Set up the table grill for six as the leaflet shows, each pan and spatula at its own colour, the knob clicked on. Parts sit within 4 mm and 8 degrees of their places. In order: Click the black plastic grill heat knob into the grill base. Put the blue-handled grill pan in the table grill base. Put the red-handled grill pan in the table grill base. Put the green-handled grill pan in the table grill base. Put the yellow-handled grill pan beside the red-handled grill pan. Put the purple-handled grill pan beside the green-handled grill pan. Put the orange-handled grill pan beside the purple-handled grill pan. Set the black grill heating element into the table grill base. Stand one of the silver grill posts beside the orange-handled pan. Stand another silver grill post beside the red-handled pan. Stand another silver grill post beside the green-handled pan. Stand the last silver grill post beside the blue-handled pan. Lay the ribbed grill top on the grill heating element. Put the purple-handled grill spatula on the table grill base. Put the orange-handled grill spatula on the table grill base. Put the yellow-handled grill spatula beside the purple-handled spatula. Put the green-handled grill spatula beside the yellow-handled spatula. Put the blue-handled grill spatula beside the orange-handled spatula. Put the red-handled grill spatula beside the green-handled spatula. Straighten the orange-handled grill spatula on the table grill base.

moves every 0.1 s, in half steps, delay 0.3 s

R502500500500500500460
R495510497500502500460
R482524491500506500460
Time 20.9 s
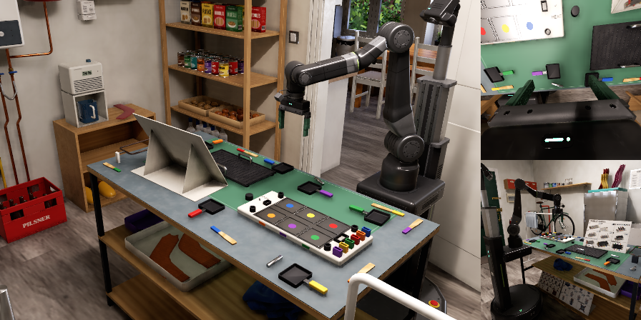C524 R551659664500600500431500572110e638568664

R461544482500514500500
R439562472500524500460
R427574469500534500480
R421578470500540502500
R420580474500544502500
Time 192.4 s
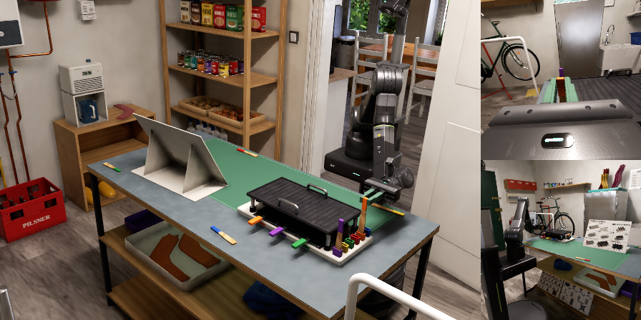C524 R597680565428501431431500572015e635608661

R501508502
R501510502
R500510502
R500508502
R500508502
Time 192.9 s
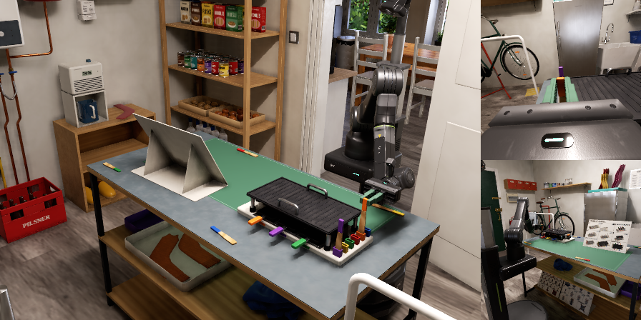C524 R598682565427502432432500573015e635608661

R500508502
R499508504
R499508504
R499510504
R500510502
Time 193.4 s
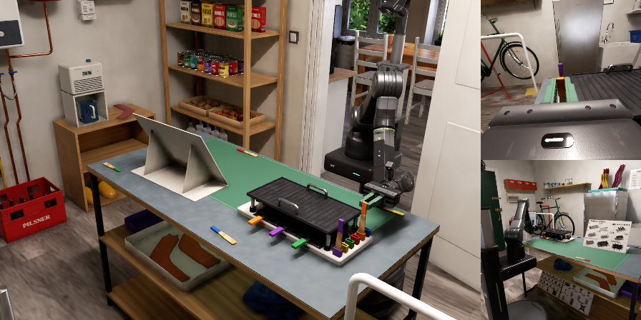C524 R597685565427502432432500573015e635610659

R501506502
R501502504
hold
hold
R500500502500500500514
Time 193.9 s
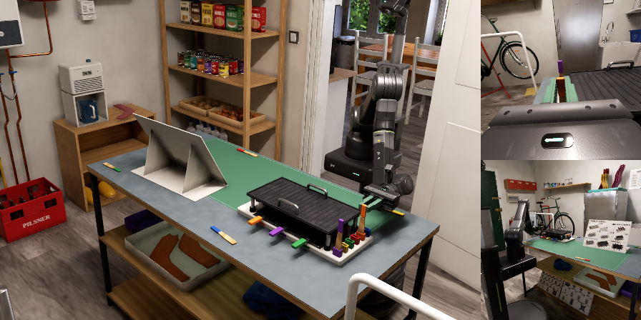C524 R597687565427501432432500573015e635612658

R500500502500500500513
hold
hold
R501496504
R513488514
R525478525
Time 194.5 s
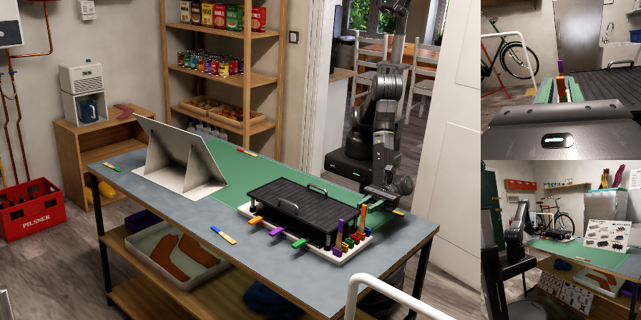C524 R597687565427501432432500573029e634612658

R531474533506500501500
R533476533512502501500
R539492539532504504500
R548508547554506508500
R552520555570506508500
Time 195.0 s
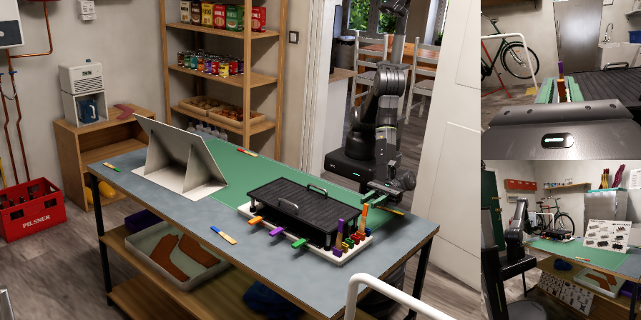C524 R602684569427502431431499573028e637608661

R553526557583506507506
R552530555587502506500
R551532552588496504500
R547532551589492500500
R545530551590490496500
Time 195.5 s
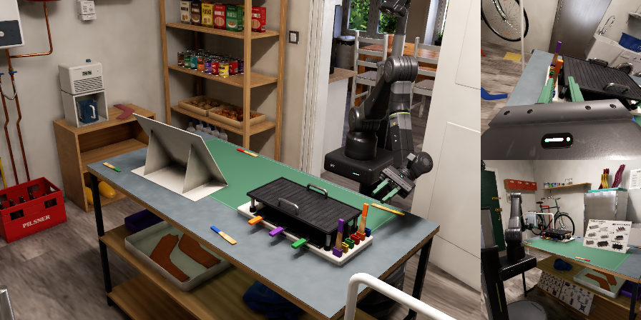C524 R614687582423531444436457564028e650597670

R543530548589488492500
R543532548587484489500
R543532550586482485500
R544532553585482483500
R548534554584480478500
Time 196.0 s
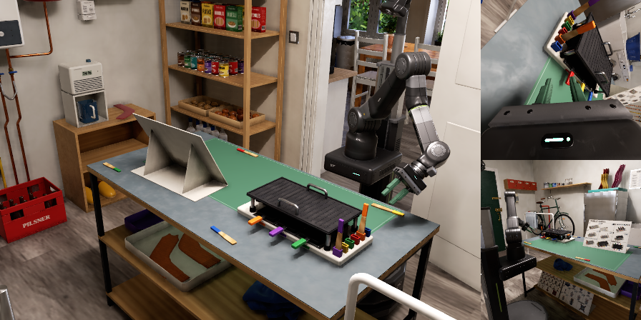C524 R627695595427565479432426506034e662595674

R552538557583478474500
R548538554575480472500
R544538546565484473500
R532534535547490477500
R523526524531494485500
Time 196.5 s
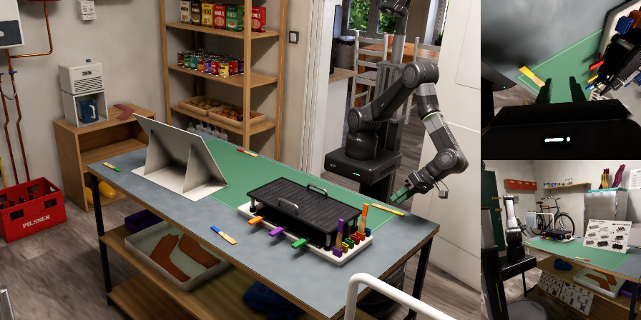C524 R640705609440577524428461443034e668604667

R511514515517498492500
hold
R500500502500500500500
R500498502
R500500502
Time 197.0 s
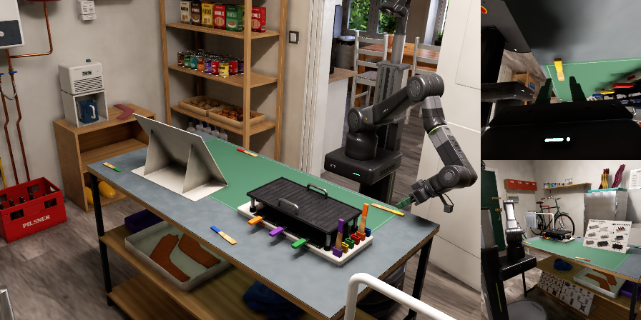C524 R649713617450572548431500428034e671613661

R500514502
R501532502500498500500
R501536502
R499530504
R499522504498500500500
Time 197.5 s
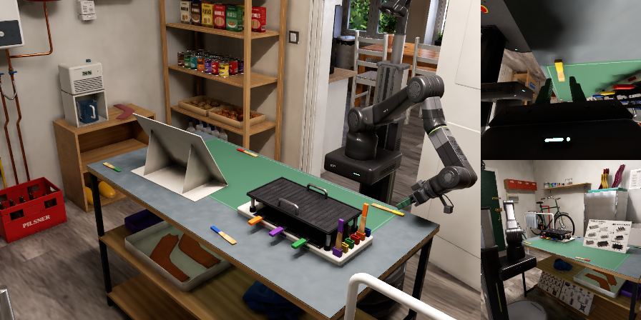C524 R648715617450572548431500428034e671614660

R500516502
R500508500
hold
hold
R500502500500500500466
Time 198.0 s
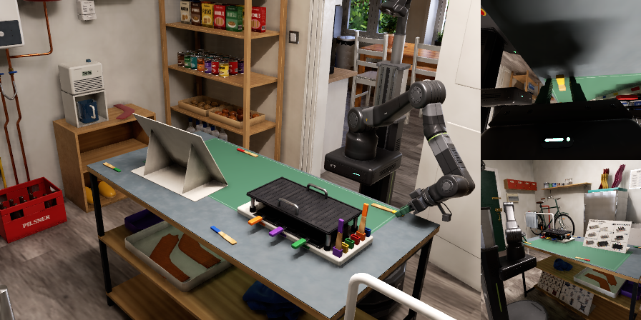C524 R649722617449572547431500427034e672619658

hold
hold
R500502502498500500500
hold
R498502501
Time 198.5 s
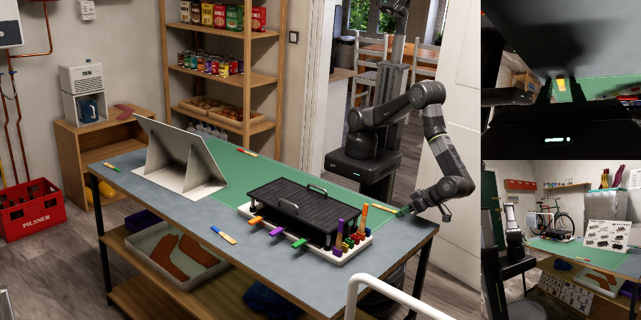C524 R649722617449571548431500427031e673619657

hold
hold
R496482499496502501500
R495460495491504502500
R487436478475512508500
R477426455457522516500
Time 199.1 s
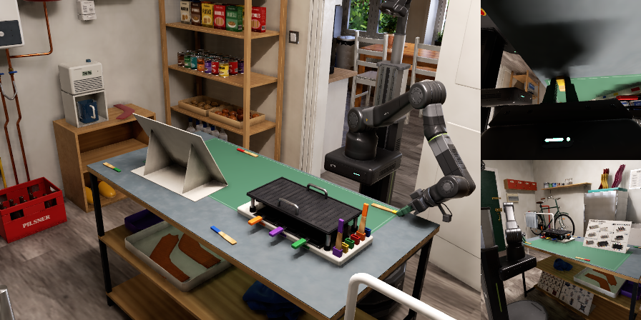C524 R649722617449572548431500427015e673619658

R468428430440532518500
R464438414427540518500
R461448410421544517500
R459454409418546512500
R457460409418546506500
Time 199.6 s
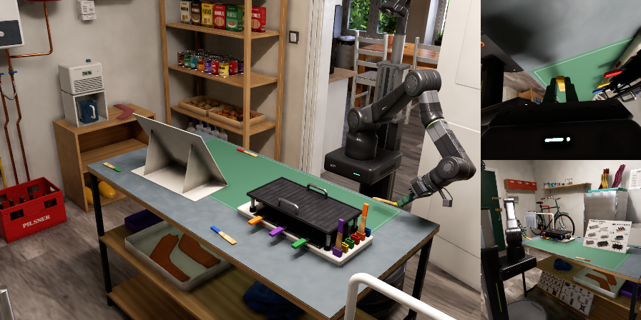C524 R644707607449579532422472444015e668608664

R455462410418546499500
R451464411417544493500
R444464411418544489500
R435464407420542483500
R425464404423538480500
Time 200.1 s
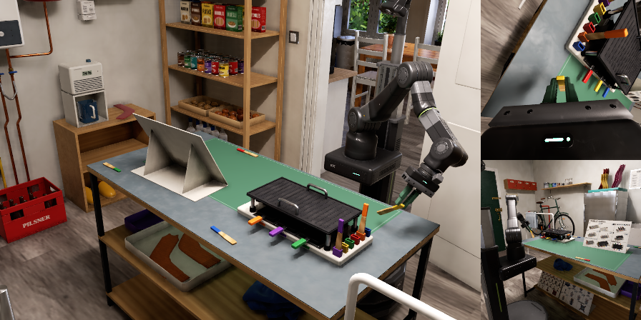C524 R633695582447584493416448515015e661602667

R415466412439530482500
R408468423458520487500
R396472438479510495500
R387478457492502498500
R395486483
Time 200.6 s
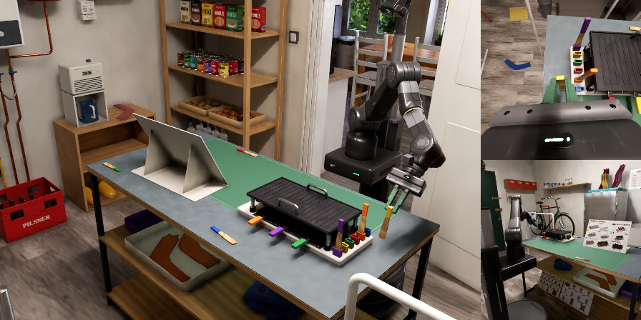C524 R614685556449574456428491569015e650603665

R409492508
R433498518
R454500517
R477500511
hold
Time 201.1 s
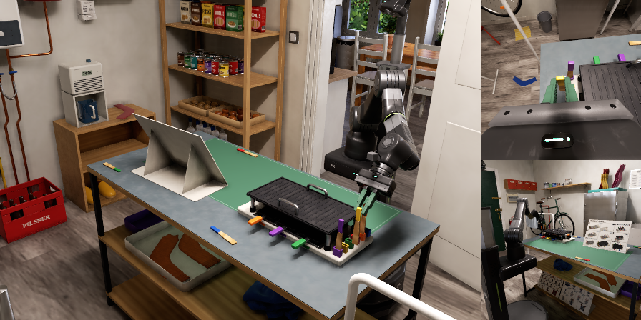C524 R586681547449571451431500573015e636609660

hold
R501500504
R501502502
R501506502
R503508503
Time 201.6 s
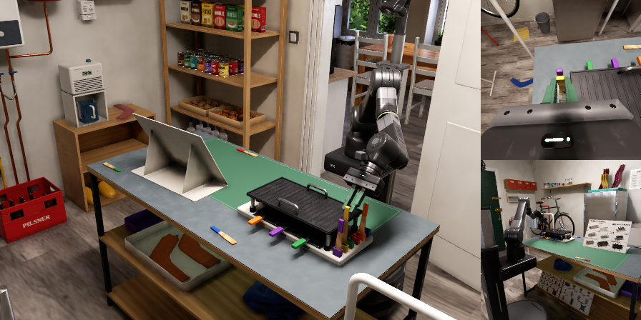C524 R580681549449571451431500573015e633608661

R503508503
R501510502
R500510502
R500510502
R499508504
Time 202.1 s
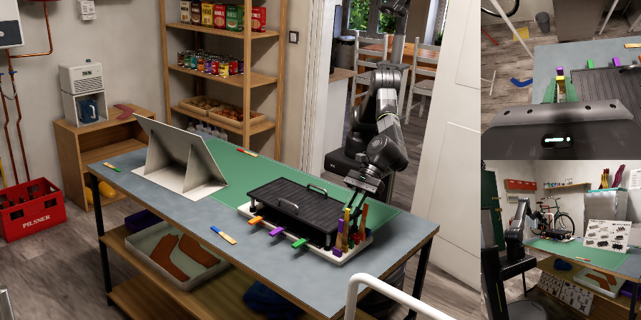C524 R581683549449571451431500573015e633609660

R499508504498500501500
R499508504
R501510502
R501510502
R501508502
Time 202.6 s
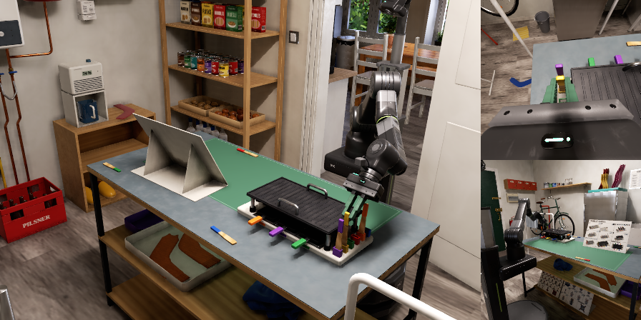C524 R581686549449570451431500573015e633610659

R500508502
hold
R500498502
hold
hold
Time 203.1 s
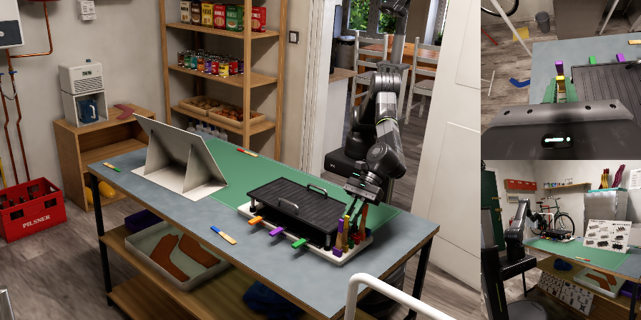C524 R581689549448570451431500573015e633611659

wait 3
R499498504500500500514
R499498504500500500513
hold
hold
R501496502
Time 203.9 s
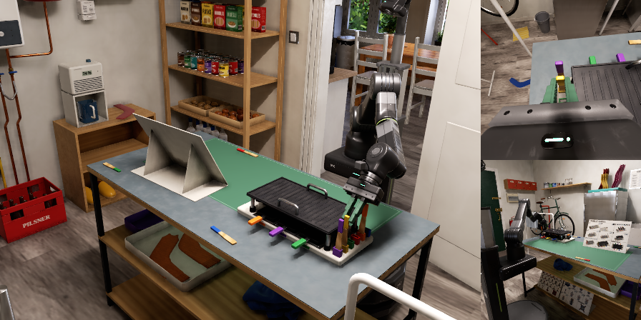C524 R581689549448570451431500573015e633611659

R507484506
R513468512
R516456519499500498500
R512454524497502495500
R499462543492508490500
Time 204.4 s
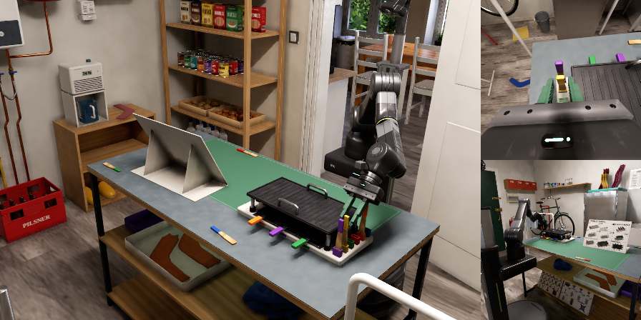C524 R581688549448570451431500573028e633611659

R483470568485516480526
R466480592475522467500
R455492610468530457500
R456500608470530457500
R462504593476524465500
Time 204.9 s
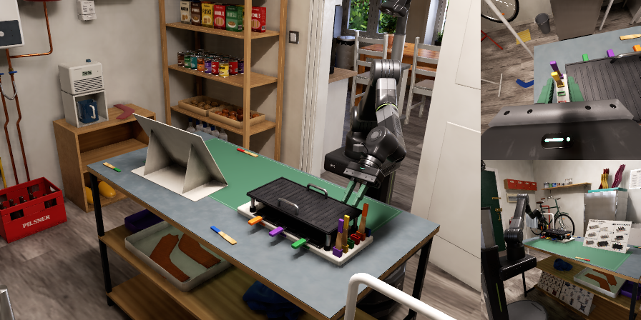C524 R582678559452571449436511576028e633599669

R470506569486516476500
R477506548491510485500
R489504526496506493500
R497500512
hold
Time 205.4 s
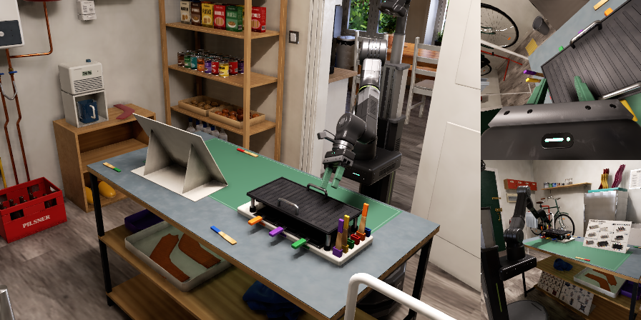C524 R571678584463572442465547581054e626585687

hold
hold
B500498500
B501492500
B501485500
B502478500
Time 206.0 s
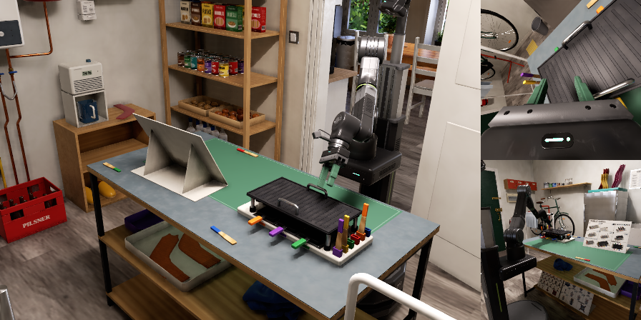C524 R570679587464573441469550581054e626584688

B502471500
B502464500
B503458500
B504453500
B504448500
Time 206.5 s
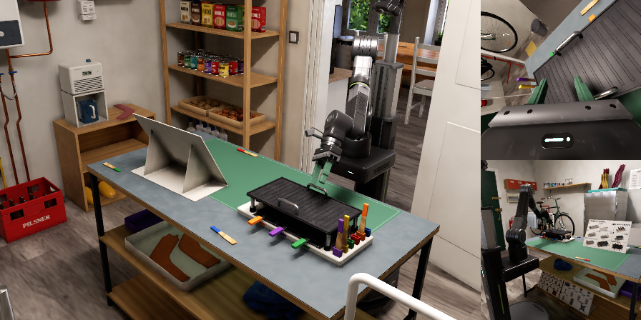C524 R563679593464573441469550581054e618584695

B504444500
B504439500
B505436500
B505433500
B505431500
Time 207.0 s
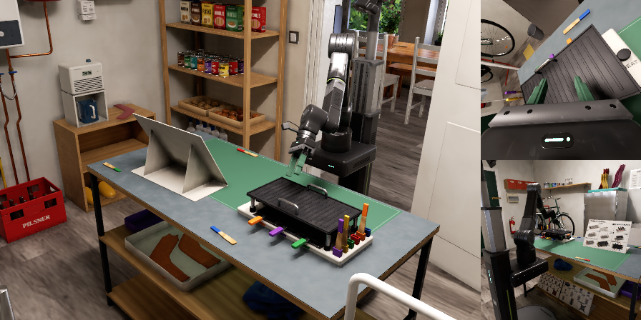C524 R543679611464573441469550581054e599584712

B505429500
B506428500
B506429500
B505430500
B505431500
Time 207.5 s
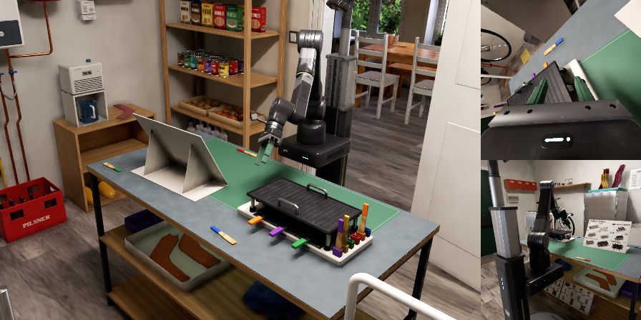C524 R515679636464573441469550581054e571584737

B505433500
B505436500
B504440500
B504444500
B504448500
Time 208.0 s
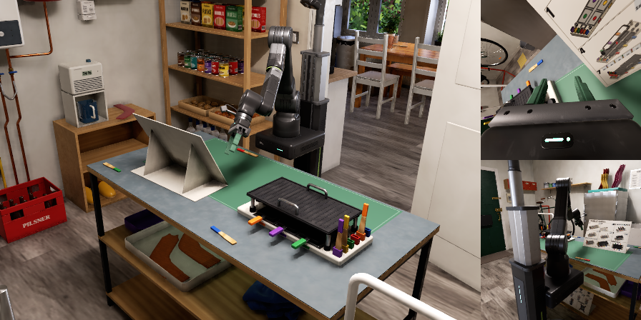C524 R486679662464573441469550581054e542584763

B504453500
B503460500
B502466500
B502472500
B502479500
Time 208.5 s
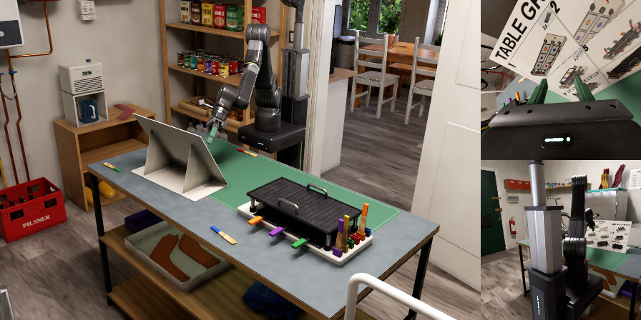C524 R464679682464573441469550581054e520584783

B501486500
B500493500
hold
hold
hold
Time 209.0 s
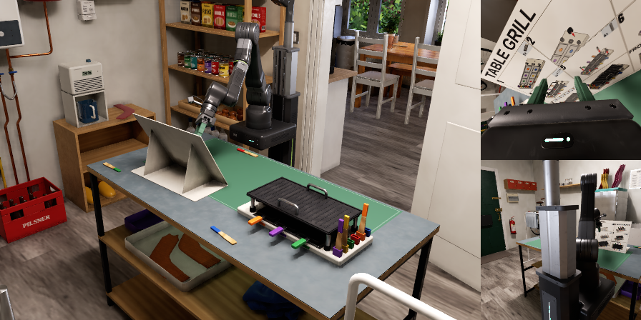C524 R453679691464573441469550581054e509584792

hold
R500498506
R500496523499502498500
R497494545496504493500
R493492575491508485500
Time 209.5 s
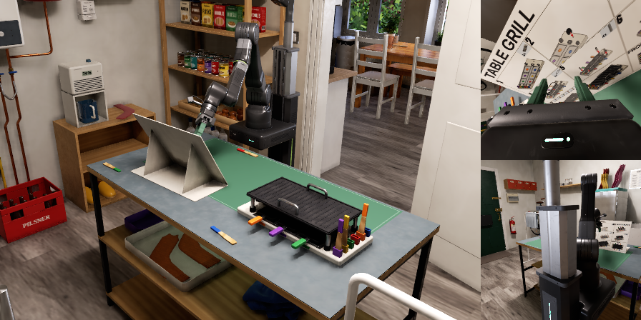C524 R453679692464573441469550581054e509584793

R489492598488512481500
R479496606489516479500
R470500600488518474500
R462506591487518472500
R458508582487518470500
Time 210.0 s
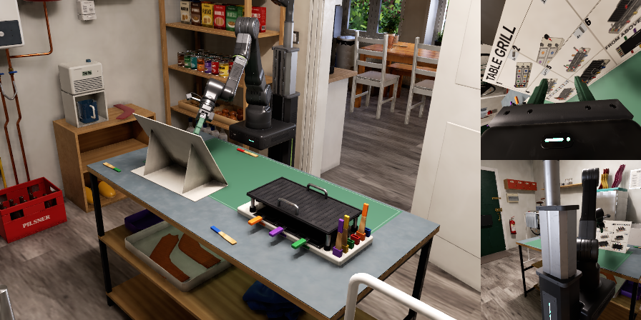C524 R452678706468572439478557579054e509578803

R451512578488518468500
R436516579487522464500
R420520577484524459500
R411530564483524454500
R405536548485526453500
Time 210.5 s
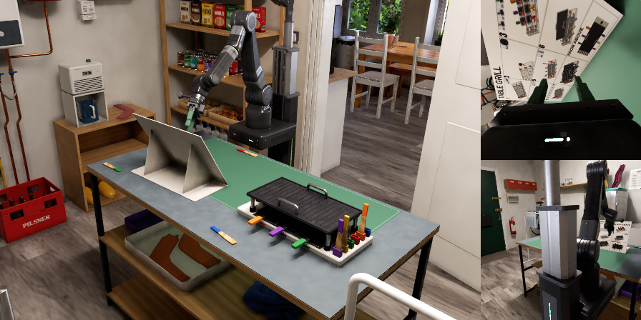C524 R441680731476572435509569572054e504573817

R401538530487526453500
R397540515487526453500
R395544500487526453500
R396544486489524454500
R401540468491522454500
